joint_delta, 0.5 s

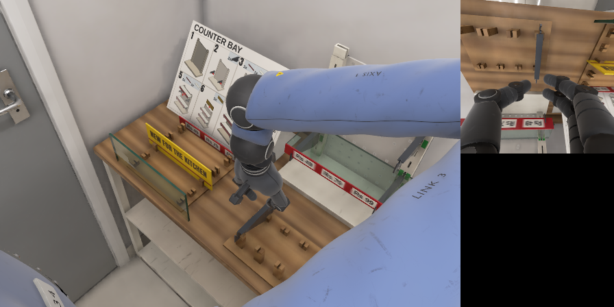R joints 106 20 -118 126 -64 -18 105, 628 -10 152, 29 5 -96, 4 100 6, 22, tips 0 -23 176, 15 21 178, -15 21 178. Torso joints 681. Camera 152 -311 934, 50 43 -75, 65 -76 0

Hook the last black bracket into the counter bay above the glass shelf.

R476490484491511472498500t500500500i500500500m500500500 T501
